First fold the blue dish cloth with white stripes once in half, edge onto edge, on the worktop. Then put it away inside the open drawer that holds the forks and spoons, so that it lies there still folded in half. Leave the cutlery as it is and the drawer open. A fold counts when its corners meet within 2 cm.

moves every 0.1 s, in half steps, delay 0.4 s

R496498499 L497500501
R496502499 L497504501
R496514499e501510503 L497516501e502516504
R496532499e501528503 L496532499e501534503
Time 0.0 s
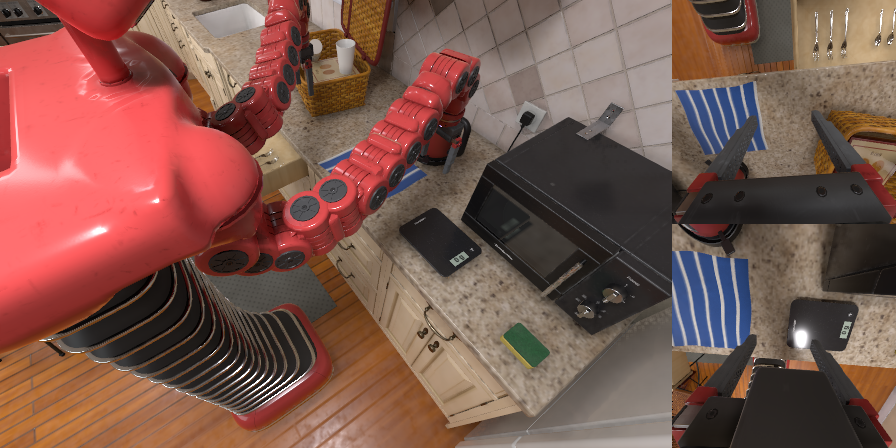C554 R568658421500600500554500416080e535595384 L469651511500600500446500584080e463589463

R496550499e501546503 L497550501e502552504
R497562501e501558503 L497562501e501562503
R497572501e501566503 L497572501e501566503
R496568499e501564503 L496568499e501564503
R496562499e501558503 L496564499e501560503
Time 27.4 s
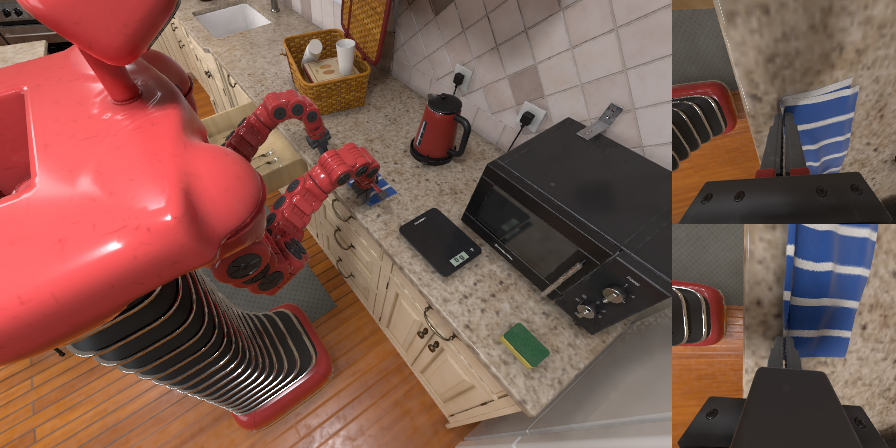C554 R521713433507597525582480553002e474657392 L487713483522597502582480553002e428658462

R490498493 L490500493
hold
R495498497500500500500
hold
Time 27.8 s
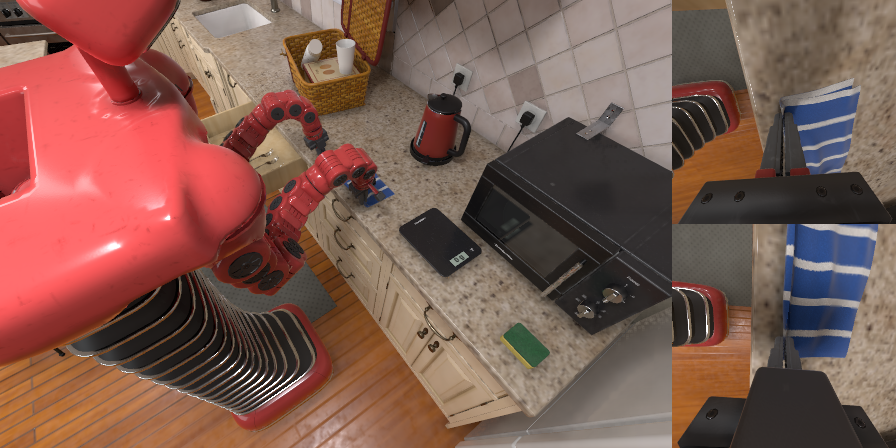C554 R519713432506597525583481553002e472657391 L485713482521598501582482554002e426658462

L497498501
hold
hold
hold
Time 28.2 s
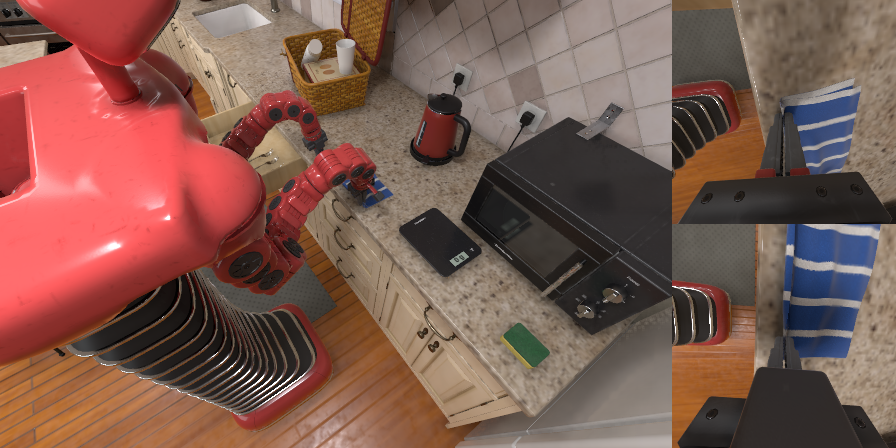C554 R518713431505597523583483553002e472657392 L484713481521598501582482554002e425658462

hold
R500500500
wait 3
R496498499501500498514 L495500497500502500514
R492498497501498498519 L492500495498502499520
R492498495502498497500 L488498492
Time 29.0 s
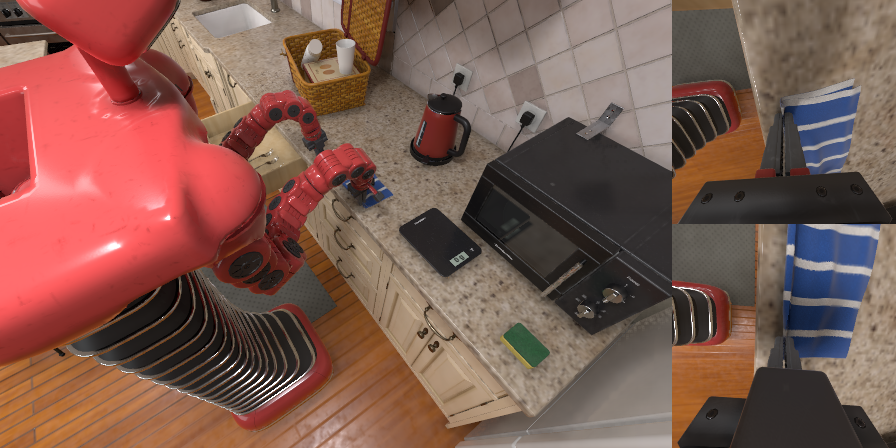C554 R518713431505597524583483553002e472657392 L483713481521598501583482554002e425658462

R490498493501500498517 L488496492499500497520
R490496493501500498500 L491496492
R490496493 L492496495
R492496495 L493494496
R493494496 L494492498
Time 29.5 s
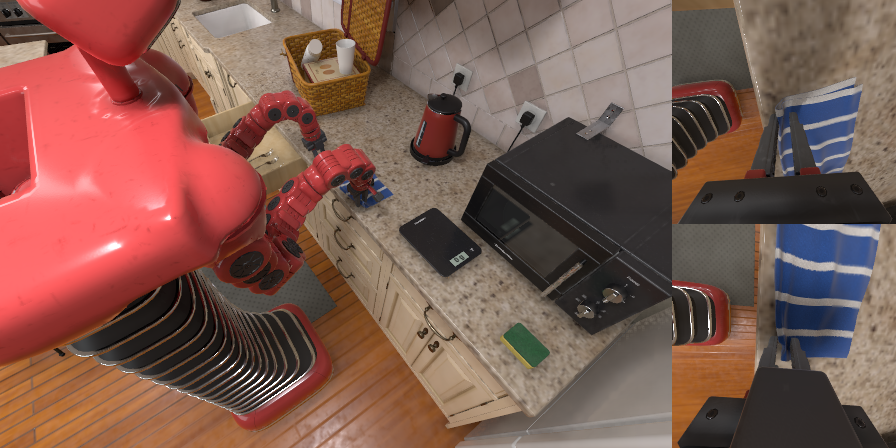C554 R517713431506597524582482554021e471657391 L483713481521598501583482553022e424658462

R493490496 L497488498
R493484496500500500505 L497484498500500500505
R496476495 L496478499e502482504
R499472497 L496474502499500502500
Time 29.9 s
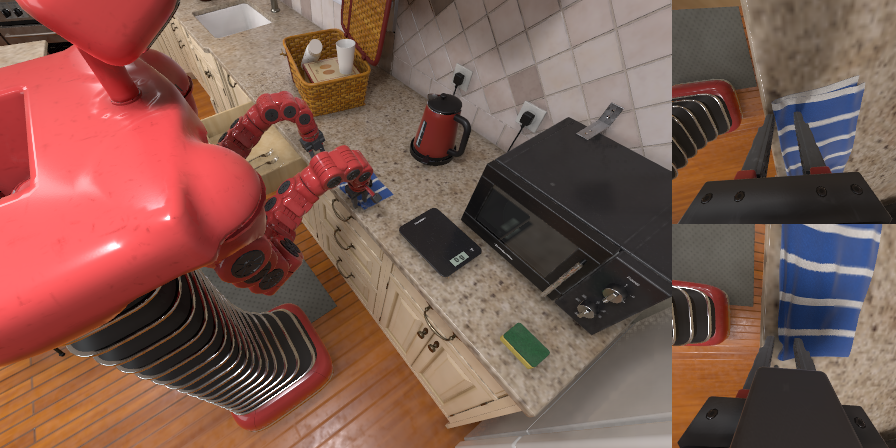C554 R516712430506597525582481554028e469657391 L482713480522598501583481553028e422658462

R501470498499500502497 L495472504
R499472502 L498472503499500502497
R504474505498500503500 L500474507
R509476508 L504476512501500503500
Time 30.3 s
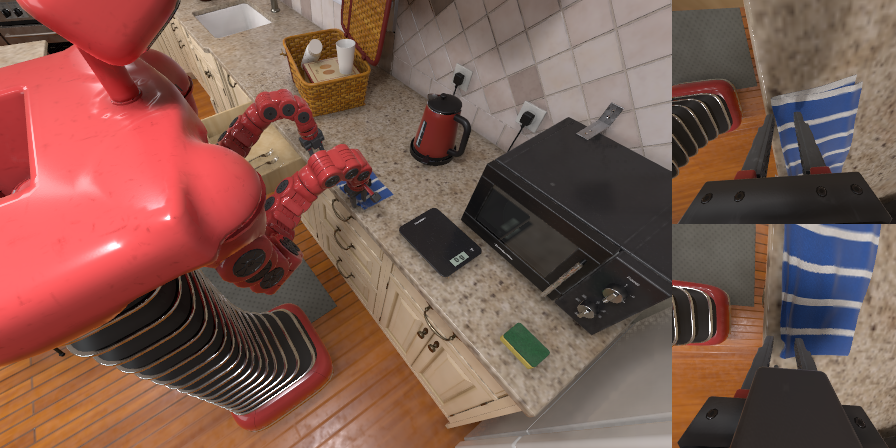C554 R515710429506597525582481554033e468656391 L481710479522598501583481553028e422657463

R522476510497500501500 L510478521501500506500
R532476514497502501500 L519480526
R538478518496500499500 L525482531501498506500
R541478522496500502500 L530486534504500505500
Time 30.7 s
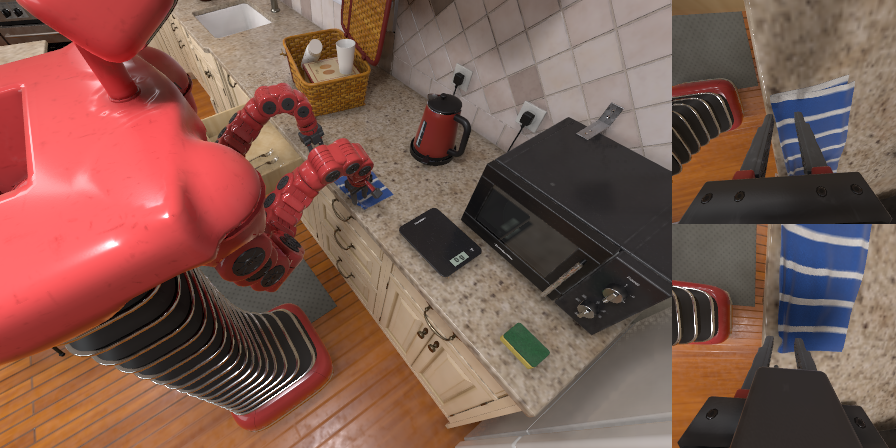C554 R515706429505597524582482554030e469653392 L481706480521598500583482553030e423653464

R542478520497500501500 L534486536506498506500
R541480517497500501500 L535488535506498506500
R539484513497500501500 L534492529504498505500
R539482509497502501500 L532496528503500507500
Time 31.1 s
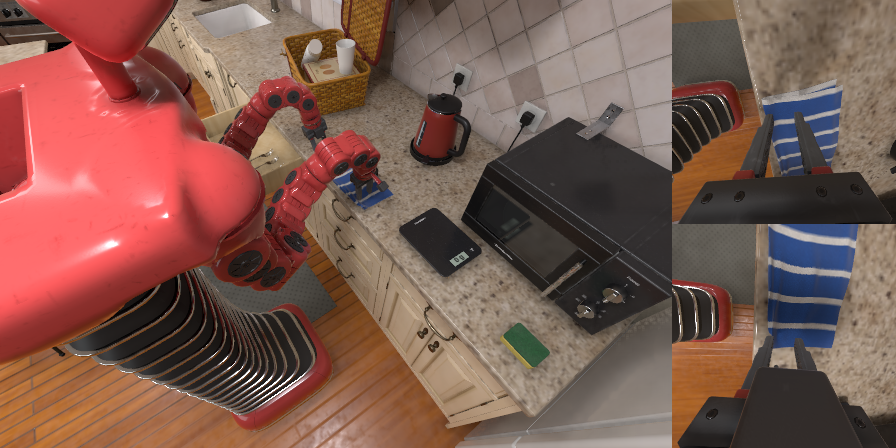C554 R520702431505597522583484554030e476650394 L484703484518598500583484553030e429650465

R538482508496500502500 L533496526503500507500e579478478
R540484505496500502500 L533494526502500508500e590474475
R542486501496500502500 L534498525502498508500e595476476
R547482502496500502500 L534500525501498510500e600480482
